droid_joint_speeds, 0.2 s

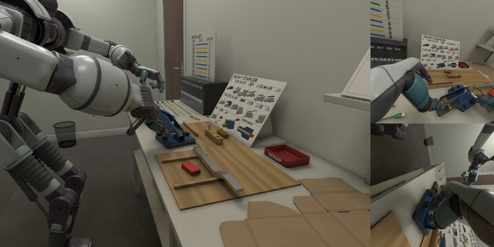R joints 94 76 -100 119 127 -21 -126, 590 -237 61, 67 27 -69, -36 93 1, 2, tips 22 43 153, 25 73 154, 9 56 78. L joints 92 69 -90 142 22 -47 121, 545 82 191, 11 -69 -71, -99 -16 0, 34, tips 21 -20 153, 21 -95 154, 9 -55 93. Torso joints 468. Camera 534 -1143 385, 14 95 -30, 99 -14 0

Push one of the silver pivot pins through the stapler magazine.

[0.00, 0.01, 0.00, 0.01, 0.00, 0.00, 0.00, 1.00, 0.000, 0.000, 0.000, 0.000, 0.000, 0.000, 0.000, 0.000, 0.000, 0.00, 0.00, 0.00, 0.01, 0.00, -0.01, 0.00, 0.71, 0.000, 0.000, 0.000, 0.000, 0.000, 0.000, 0.000, 0.000, 0.000, 0.000]
